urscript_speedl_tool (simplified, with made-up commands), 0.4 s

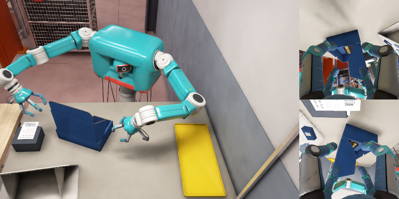R -509 873 789, 60 79 -14, 57 -30 76, 66, tips 0 -40 123, 40 0 123, 0 39 123, -40 0 123. L -75 878 671, -55 81 21, 11 31 -94, 70, tips 0 41 123, 41 0 123, 0 -41 123, -41 0 123. Base. Camera 1061, 5 70 72, 100 -7 0

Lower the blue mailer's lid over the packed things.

right: speedl(in_tool([-0.044, -0.029, 0.018, 0.00, -0.02, -0.01]), a=5)
right: rq_move(121)
right: set_thumb([0.000, 0.000, 0.000])
right: set_index([0.000, 0.000, 0.000])
right: set_middle([0.000, 0.000, 0.000])
right: set_ring([0.000, 0.000, 0.000])
left: speedl(in_tool([-0.067, 0.034, 0.021, 0.09, -0.06, 0.17]), a=5)
left: rq_move(120)
left: set_thumb([0.000, 0.004, 0.000])
left: set_index([0.010, 0.000, 0.001])
left: set_middle([0.000, -0.009, 0.001])
left: set_ring([-0.012, 0.000, 0.001])
set_base([0.000, 0.000, 0.000])
